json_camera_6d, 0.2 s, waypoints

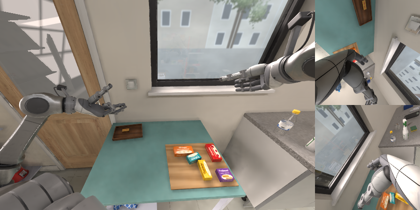R 282 -94 399, -53 -1 85, 85 7 53, 104, tips 9 -10 133, 25 112 135, 7 113 135, -11 113 131. L -180 -35 463, 86 -48 18, -23 -68 -70, 104, tips 9 10 133, 26 -113 135, 6 -113 135, -11 -43 72. Base. Camera 692, 0 -85 -52
{"right": {"position": [0.282, -0.094, 0.399], "rotation": [0.066, -0.997, 0.033, 0.846, 0.073, 0.529], "gripper": 0.104, "thumb": [0.009, -0.010, 0.133], "index": [0.025, 0.112, 0.135], "middle": [0.007, 0.113, 0.135], "ring": [-0.011, 0.113, 0.131]}, "left": {"position": [-0.180, -0.035, 0.463], "rotation": [-0.456, -0.562, 0.690, -0.229, -0.675, -0.701], "gripper": 0.104, "thumb": [0.009, 0.010, 0.133], "index": [0.026, -0.113, 0.135], "middle": [0.006, -0.113, 0.135], "ring": [-0.011, -0.043, 0.072]}, "base": [0.000, 0.000, 0.000]}

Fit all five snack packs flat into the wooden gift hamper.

{"right": {"position": [0.282, -0.094, 0.399], "rotation": [0.066, -0.997, 0.031, 0.845, 0.073, 0.530], "gripper": 0.104, "thumb": [0.009, -0.010, 0.133], "index": [0.025, 0.112, 0.135], "middle": [0.007, 0.113, 0.135], "ring": [-0.011, 0.113, 0.131]}, "left": {"position": [-0.143, -0.046, 0.473], "rotation": [-0.338, -0.269, 0.902, -0.585, -0.691, -0.425], "gripper": 0.104, "thumb": [0.009, 0.010, 0.133], "index": [0.026, -0.112, 0.135], "middle": [0.006, -0.113, 0.135], "ring": [-0.010, -0.042, 0.072]}, "base": [0.000, 0.000, 0.000]}
